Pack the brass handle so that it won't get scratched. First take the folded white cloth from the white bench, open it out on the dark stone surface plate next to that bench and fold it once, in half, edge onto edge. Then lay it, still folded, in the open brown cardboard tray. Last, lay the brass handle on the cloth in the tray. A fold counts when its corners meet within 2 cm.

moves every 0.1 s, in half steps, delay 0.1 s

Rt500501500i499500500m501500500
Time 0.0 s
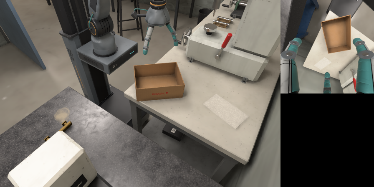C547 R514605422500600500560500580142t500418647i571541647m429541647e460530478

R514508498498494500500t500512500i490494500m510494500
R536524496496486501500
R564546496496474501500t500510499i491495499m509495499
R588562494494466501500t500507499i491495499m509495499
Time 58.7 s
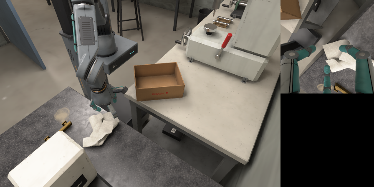C547 R461654374508599513458515410073t500457647i539522646m461522646e447553434

R514478526490460502500
R514480526490460502500
R515482528490460502500
R514480526492460501500
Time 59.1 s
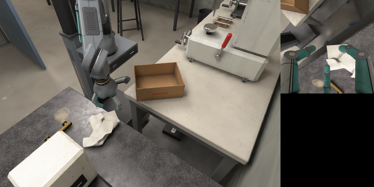C547 R463650378504599510478510403071t500457647i538522646m462522646e448549439

R515482528492460501500
R515480528492460503500
R515482528490458504500
R512482524490462502500
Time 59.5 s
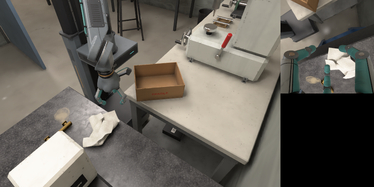C547 R466647382502600505501505400071t500457647i538522646m462522646e450544445

R511486520492468501500
R508490515496478501500
R506494509498488500500
hold
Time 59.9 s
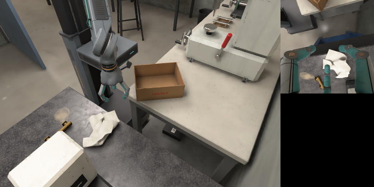C547 R467645386500600501520501402071t500457647i538522646m462522646e451541450

hold
hold
R500502502495492507500t500495500i504502500m496502500
R502506502490484512500
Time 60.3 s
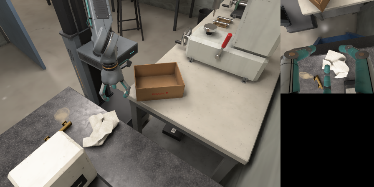C547 R468645386500600500522500403071t500457647i538522646m462522646e451541451

R505510503485476519500
R505514505483472523500
R505516505480468527500
R505516505480466529500
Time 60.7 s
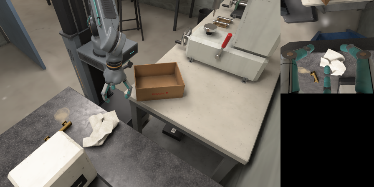C547 R468647386490599492535496407080t500452647i541524646m458524646e453540453

R505516505478464530500
R505516505478464528500
R505518505478464528500
R505518507478466528500
